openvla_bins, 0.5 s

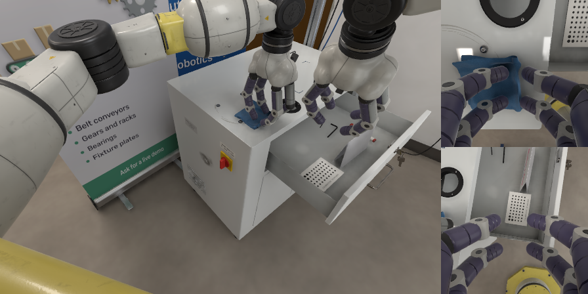R 327 -87 642, 25 45 86, 75 47 -46, 44, tips 29 -35 235, 29 34 234, -29 34 235, -29 -35 235. L 161 -118 833, 0 70 71, 62 55 -55, 21, tips 30 24 235, 29 -23 235, -29 -23 234, -29 23 234. Camera 1397, 0 -70 -71

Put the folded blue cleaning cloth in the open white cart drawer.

124 126 132 126 128 130 56 128 128 128 128 128 128 128 128 128 128 128 128 123 112 113 130 132 129 28 128 127 127 128 129 128 128 129 128 128 127 128
